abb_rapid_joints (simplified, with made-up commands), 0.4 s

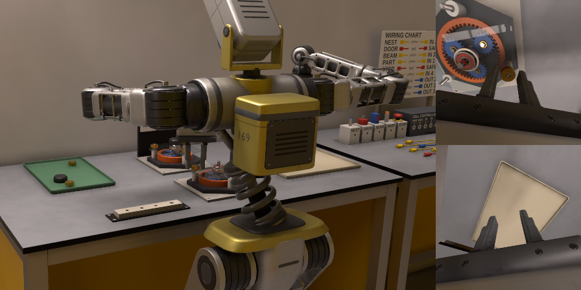R joints 84 90 -69 120 -82 104 -97, 318 -394 1022, 0 0 -100, 79 61 0, 40. L joints 82 12 -88 110 83 -93 75, 326 -20 919, 0 0 -100, 37 93 0, 32. Torso joints 402. Base. Camera -1112 825 1409, 82 -52 -25, -53 -85 4
T_ROB_R: MoveAbsJ [84.5,90.1,-69.0,120.1,-82.2,103.6,-96.9], v10, fine, tool0;
T_ROB_R: g_MoveTo 39.7;
T_ROB_L: MoveAbsJ [82.4,12.5,-88.3,110.0,83.0,-92.8,75.4], v10, fine, tool0;
T_ROB_L: g_MoveTo 32.0;
Set_torso [401.8];
Set_base [0.0,0.0,0.0];

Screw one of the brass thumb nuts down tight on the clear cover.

T_ROB_R: MoveAbsJ [84.5,90.0,-68.9,120.1,-82.2,103.7,-96.9], v10, fine, tool0;
T_ROB_L: MoveAbsJ [80.1,12.3,-86.1,110.3,81.1,-95.2,126.7], v30, fine, tool0;
